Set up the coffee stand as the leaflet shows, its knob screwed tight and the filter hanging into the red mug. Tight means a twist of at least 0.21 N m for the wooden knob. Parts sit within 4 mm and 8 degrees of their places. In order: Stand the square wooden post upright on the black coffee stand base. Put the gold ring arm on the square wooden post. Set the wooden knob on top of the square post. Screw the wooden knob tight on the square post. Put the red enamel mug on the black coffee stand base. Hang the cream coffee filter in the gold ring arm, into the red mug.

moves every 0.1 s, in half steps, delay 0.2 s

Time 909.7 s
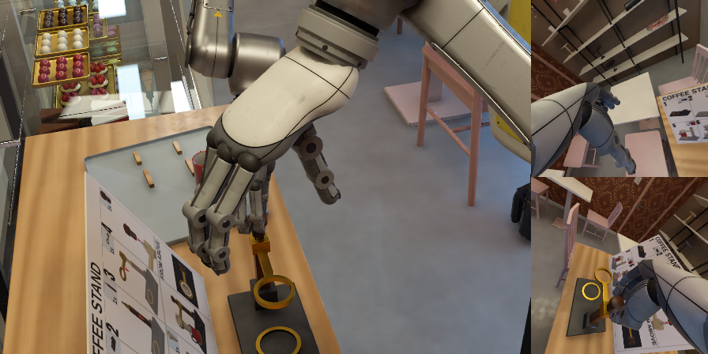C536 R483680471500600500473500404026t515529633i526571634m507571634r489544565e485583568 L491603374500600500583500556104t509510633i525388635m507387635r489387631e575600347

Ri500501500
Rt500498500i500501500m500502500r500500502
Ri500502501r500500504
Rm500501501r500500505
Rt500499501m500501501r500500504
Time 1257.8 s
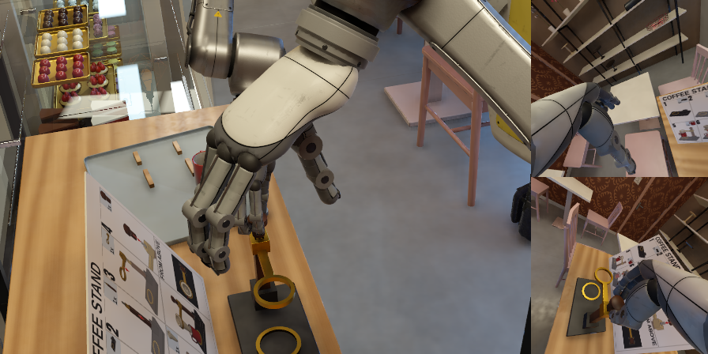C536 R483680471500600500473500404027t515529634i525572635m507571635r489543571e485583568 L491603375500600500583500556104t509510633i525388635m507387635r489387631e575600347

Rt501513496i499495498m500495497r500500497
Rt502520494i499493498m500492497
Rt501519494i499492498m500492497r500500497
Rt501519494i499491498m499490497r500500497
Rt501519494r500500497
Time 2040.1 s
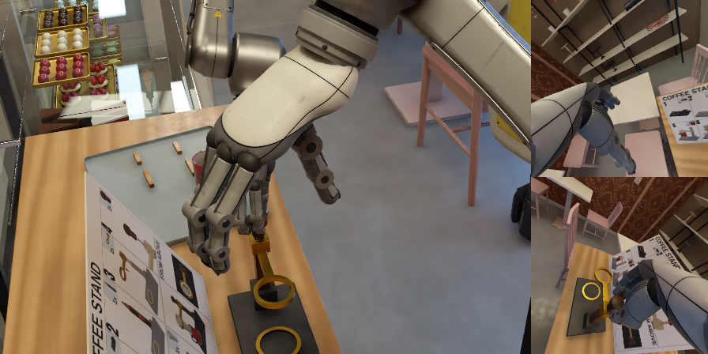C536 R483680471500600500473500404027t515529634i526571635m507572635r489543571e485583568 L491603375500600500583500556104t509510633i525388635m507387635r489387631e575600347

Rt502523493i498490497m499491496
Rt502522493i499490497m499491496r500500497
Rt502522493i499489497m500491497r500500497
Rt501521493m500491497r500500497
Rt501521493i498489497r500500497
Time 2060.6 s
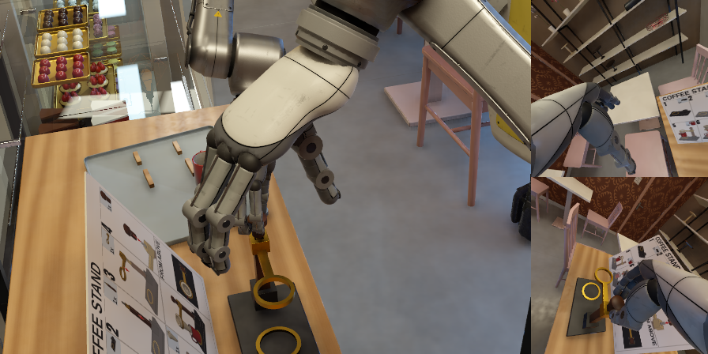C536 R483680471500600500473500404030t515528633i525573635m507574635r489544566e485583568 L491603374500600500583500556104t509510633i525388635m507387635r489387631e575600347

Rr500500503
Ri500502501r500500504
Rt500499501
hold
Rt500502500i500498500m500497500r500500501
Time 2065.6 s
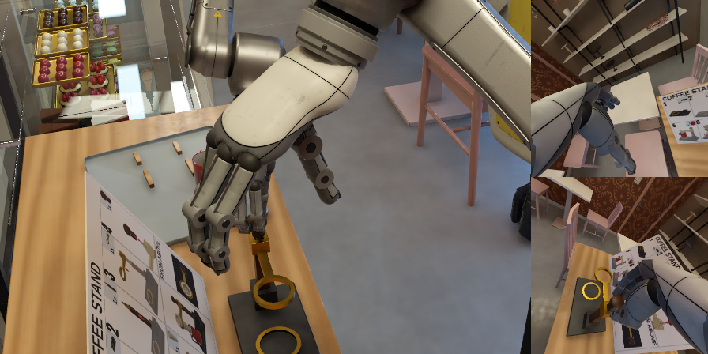C536 R483680471500600500473500404023t515531634i525570635m507570635r490544563e485583568 L491603375500600500583500556104t509510633i525388635m507387635r489387631e575600347

Rt500500499i500501500m500501500
Ri500501500m500501500
Rt500497500i500504500m500505500
Rt499496500
Rm500503500
Ri500502500r500500502
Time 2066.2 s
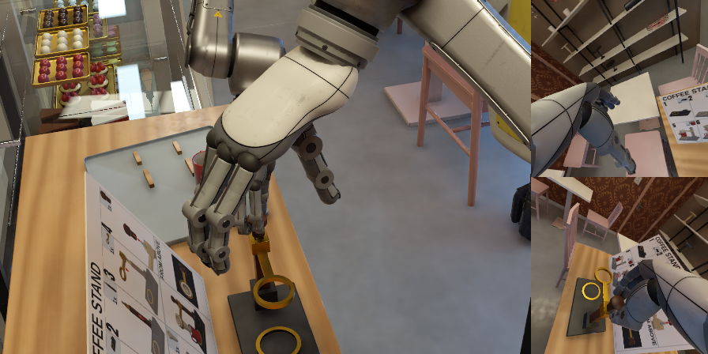C536 R483680471500600500473500404030t515528633i525573635m507574635r490543565e485583568 L491603374500600500583500556104t509510633i525388635m507387635r489387631e575600347

Rr500500504
Rr500500505
Rt500500501m500501501
Ri500501501r500500502
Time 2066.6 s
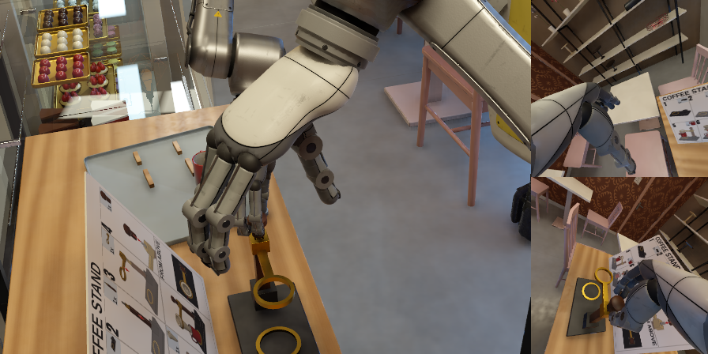C536 R483680471500600500473500404035t514525633i525576635m507576635r490543569e485583568 L491603374500600500583500556104t509510633i525388635m507387635r489387631e575600347

Rt500502500i500498500m500497500r500500502
Rt501505500i500496500m500494500
Ri500495500
Ri500496500m500495500
Rt501504500i500496500
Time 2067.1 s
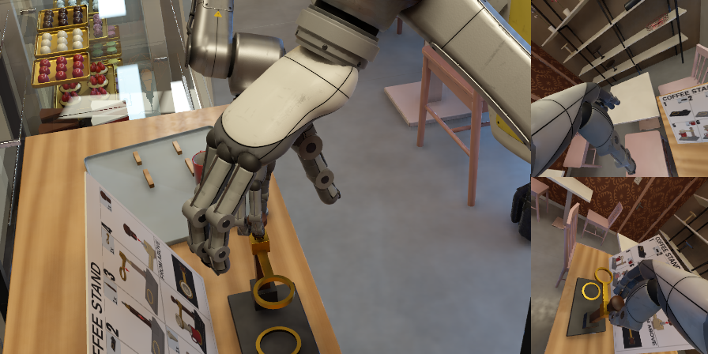C536 R483680471500600500473500404029t515528634i525573635m507573635r489543572e485583568 L491603374500600500583500556104t509510633i525388635m507387635r489387631e575600347

Rt500507498i500498499m500496498r500500499
Rt501513496i499496498m500494497r500500497
Rt501514496i499495498m500493497
Rt501515496i499494498r500500497
Rt501514496m499492497r500500497
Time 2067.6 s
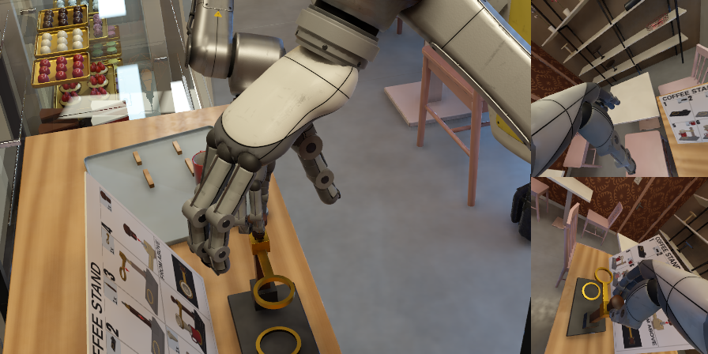C536 R483680471500600500473500404023t515531634i525570635m507570635r489543570e485583568 L491603375500600500583500556104t509510633i525388635m507387635r489387631e575600347

Rt501515496i499493499r500500497
Rt501515496m499491497r500500497
Rt501515496r500500497
Rt500508498i500497499m500496499r500500499
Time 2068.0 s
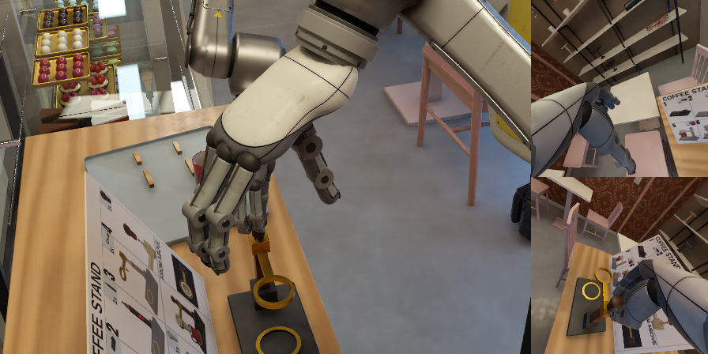C536 R483680471500600500473500404022t515531634i525569635m506570635r490543566e485583568 L491603375500600500583500556104t509510633i525388635m507387635r489387631e575600347

Rt500501500i500500499m500501500r500500502
Rt500499500i500501500
Ri500501500m500501500
Ri500501500m500501500
Rt500499500i500502500m500502500
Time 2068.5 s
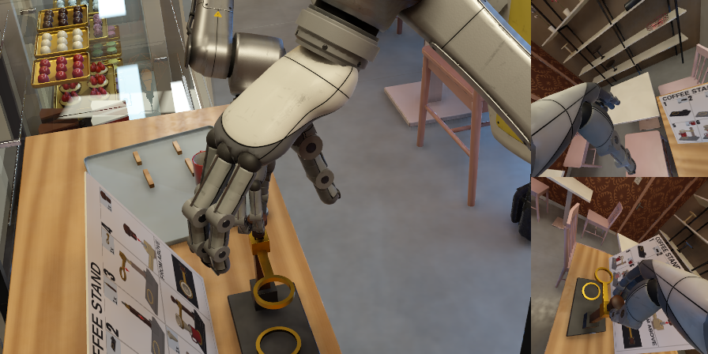C536 R483680471500600500473500404026t515529634i525571635m506571635r489543567e485583568 L491603374500600500583500556104t509510633i525388635m507387635r489387631e575600347

Rt500497500i500504500m500504500
Ri500503500
hold
Rt500499500i500501500m500502500r500500502
Rt500499500i500502500r500500503
Rr500500504
Rt500499500
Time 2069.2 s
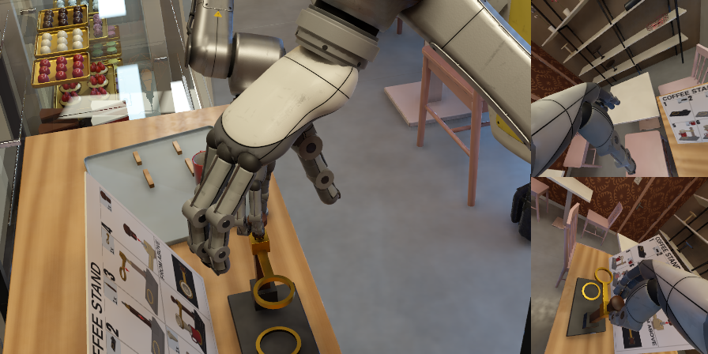C536 R483680471500600500473500404033t515526634i525574635m506575635r490543567e485583568 L491603374500600500583500556104t509510633i525388635m507387635r489387631e575600347

hold
Rt500503500i500498500m500497500
Rt501504500i500497500m500495500
hold
Rt501503500i500497500m501495500
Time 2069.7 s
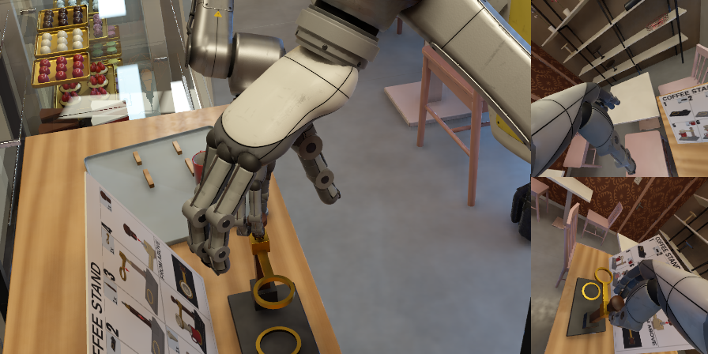C536 R483680471500600500473500404032t515527634i525575635m506575635r489543571e485583568 L491603374500600500583500556104t509510633i525388635m507387635r489387631e575600347

Rt500503500i500497500
Rt500498500
Ri500497500m500500499
Rt501508498m499495498r500500499
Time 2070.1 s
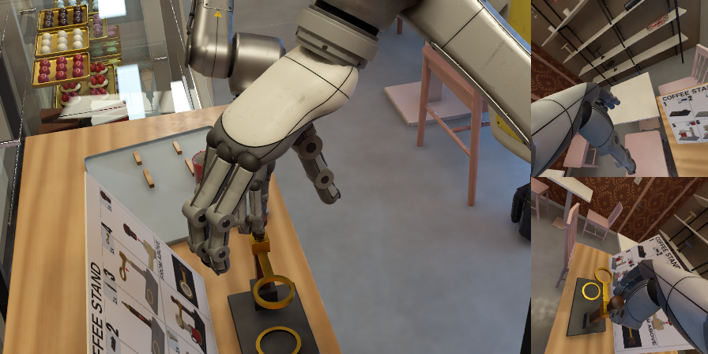C536 R483680471500600500473500404026t515529634i525571635m507571636r489543571e485583568 L491603375500600500583500556104t509510633i525388635m507387635r489387631e575600347

Rt502518496i499495499m499491497r500500497
Rt502521494i499493497m499490496
Rt501516496i499494498m500492497r500500497
Rt500507498i500497499m500496498r500500499
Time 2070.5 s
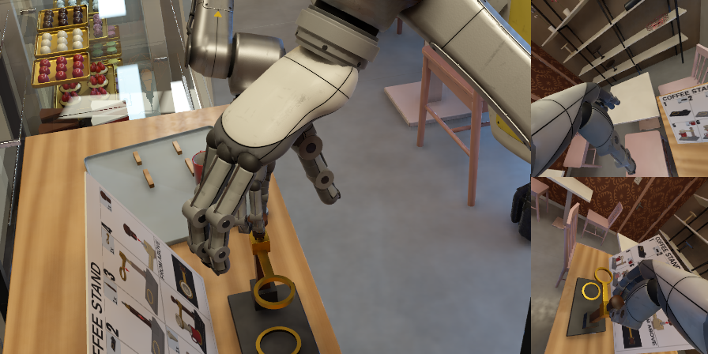C536 R483680471500600500473500404022t515531634i525570635m506569635r489543569e485583568 L491603375500600500583500556104t509510633i525388635m507387635r489387631e575600347

Rt500499500i500500501m501500500r500500502
Rt500499500i500501500m500501500
Rt500499500i500501500
Rt500499500i500502500m500501500
Rt500499500m500502500
Rt499496500i500504500m500504500
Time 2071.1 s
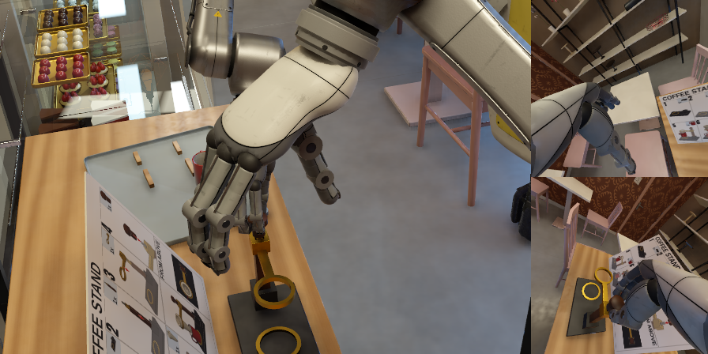C536 R483680471500600500473500404027t515528634i525572635m507571635r489543570e485583568 L491603374500600500583500556104t509510633i525388635m507387635r489387631e575600347

Rt500497500
Ri500503500m500503500
Rm500503500r500500501
Ri500501500
Ri500501500r500500501
hold
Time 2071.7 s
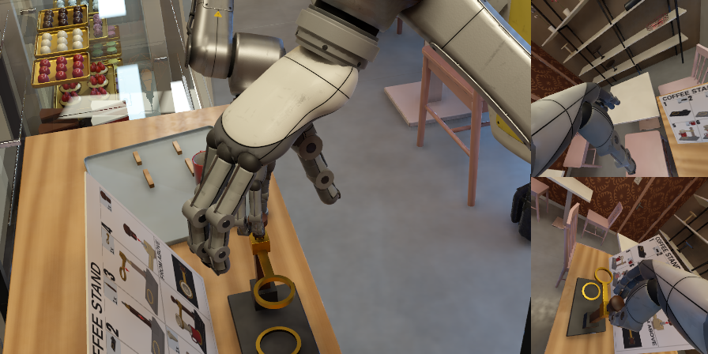C536 R483680471500600500473500404034t514525634i525575635m507576635r489543570e485583568 L491603374500600500583500556104t509510633i525388635m507387635r489387631e575600347

hold
Rt500503500i500498500m500497500
Rt501504500i500496500m500496500
Rm500496500
Rt500503500i500496500m500496500
Rt500503500i500496500m500496500
Rt500499500i500501500m500501500
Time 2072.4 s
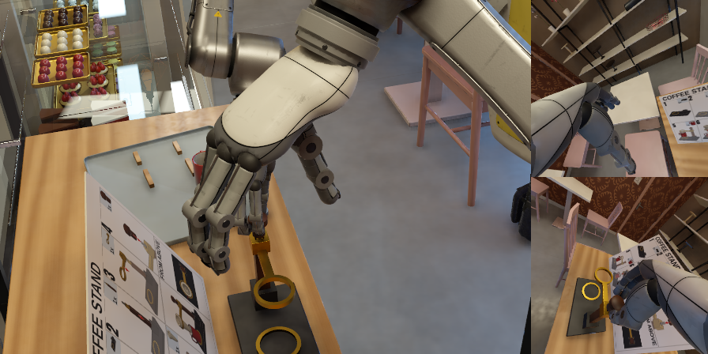C536 R483680471500600500473500404028t515529634i525572635m507573635r489543571e485583568 L491603375500600500583500556104t509510633i525388635m507387635r489387631e575600347

Rt500506499i500499500m500498499r500500499
Rt501515496i499495498m500494497r500500497
Rt502523493i499490497m500490496
Rt502521493r500500497
Rt502521493i499490497m499490496r500500497
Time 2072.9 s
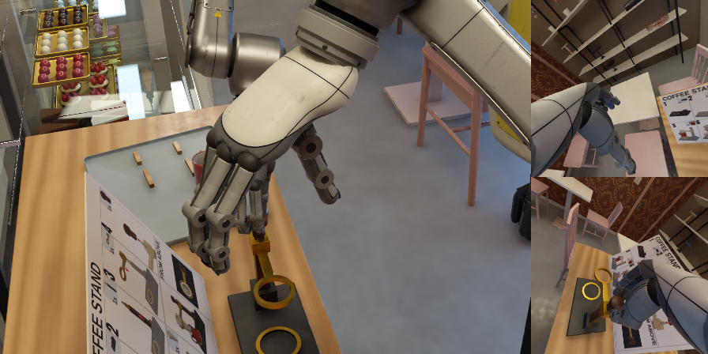C536 R483680471500600500473500404023t515531634i525570635m507570634r489543569e485583568 L491603375500600500583500556104t509510633i525388635m507387635r489387631e575600347

Rt502521493r500500497
Rt501521493r500500497
Rt501521493r500501497
Rt501521493m500490497r500501497
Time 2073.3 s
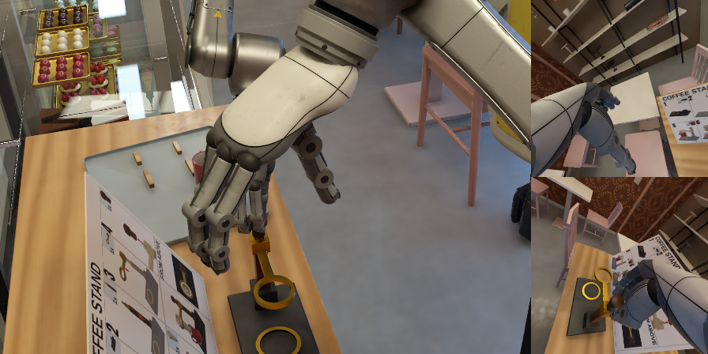C536 R483680471500600500473500404022t516532633i526569635m506570634r489543566e485583568 L491603375500600500583500556104t509510633i525388635m507387635r489387631e575600347

Rt501511497i499495499m500495499r500500499
Rt500501500i500500501m500500499r500499502
Rt500499500i500501500m500501500
hold
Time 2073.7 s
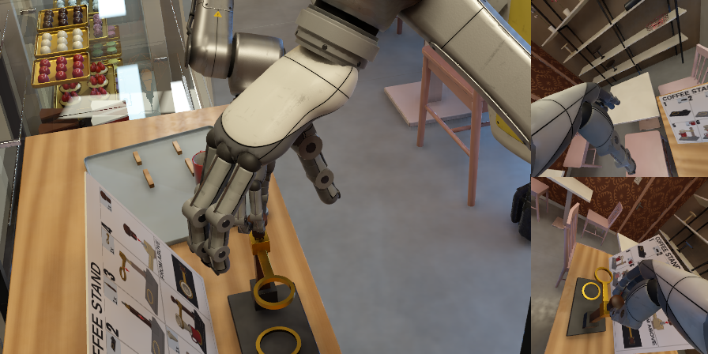C536 R483680471500600500473500404022t515532633i526570635m506570635r489544563e485583568 L491603375500600500583500556104t509510633i525388635m507387635r489387631e575600347

Rt500500499i500501499m500501500
Ri500502500m500501500
Rt500498500i500504500m500504500
Rt500497500i500502500
Ri500501500m500502500
Ri500501500r500500501
